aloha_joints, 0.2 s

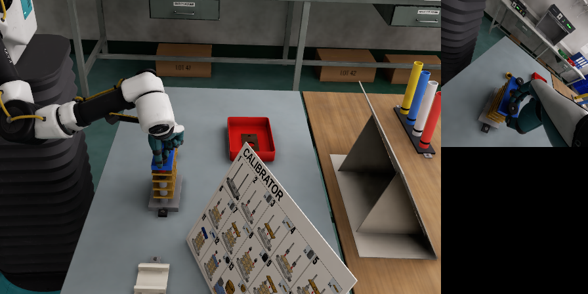R joints 27 44 87 82 -105 -70, 445 -392 964, 0 1 -100, 16 99 1, 27, tips 15 24 124, 24 66 125, 6 66 126, -10 40 66, -21 39 60. Torso joints 400. Base. Camera 498 -1347 1683, 8 81 -58, 100 -8 3
[0.471, 0.772, 1.513, 1.423, -1.836, -1.223, 0.28, 0.015, 0.024, 0.124, 0.024, 0.066, 0.125, 0.006, 0.066, 0.126, -0.010, 0.040, 0.066, -0.021, 0.039, 0.060, 0.400, 0.000, 0.000, 0.000]

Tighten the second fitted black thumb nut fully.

[0.471, 0.772, 1.512, 1.424, -1.836, -1.224, 0.22, 0.015, 0.028, 0.124, 0.024, 0.061, 0.125, 0.006, 0.066, 0.125, -0.010, 0.040, 0.066, -0.021, 0.039, 0.059, 0.400, 0.000, 0.000, 0.000]
